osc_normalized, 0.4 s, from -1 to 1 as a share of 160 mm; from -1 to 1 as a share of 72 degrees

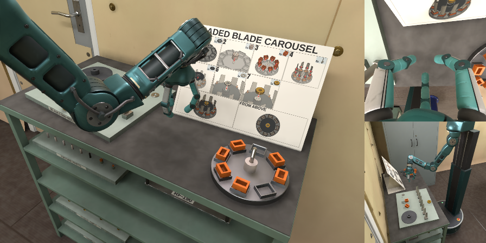R 460 -200 89, 1 0 -100, -68 -73 0, 46, tips 0 -31 153, 27 16 153, -27 16 152. Base. Camera -165 -396 523, 77 22 -59, 30 -95 4

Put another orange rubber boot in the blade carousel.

[0.366, 0.613, -0.004, -0.001, 0.004, 0.044, 0.38, 0.000, 0.000, 0.000, 0.000, 0.000, 0.000, 0.000, 0.000, 0.000, 0.000, 0.000, 0.000]
